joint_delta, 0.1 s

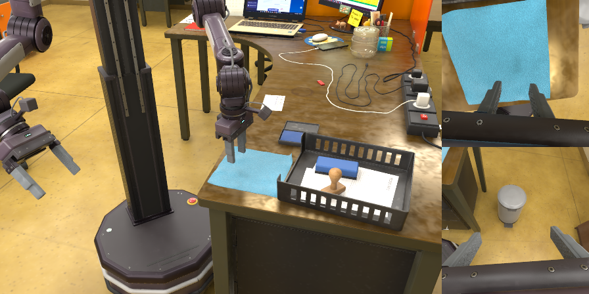R joints -9 4 34 90 -69 -36 -20, 449 -293 911, 56 41 -72, 74 -64 21, 110. L joints 0 4 -15 80 -10 -80 54, 424 150 819, -2 4 -100, 48 -87 -5, 43. Torso joints 916. Camera 1209 -262 1403, -76 36 -54, 45 89 -4

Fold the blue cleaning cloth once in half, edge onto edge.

L511477445490568494568500
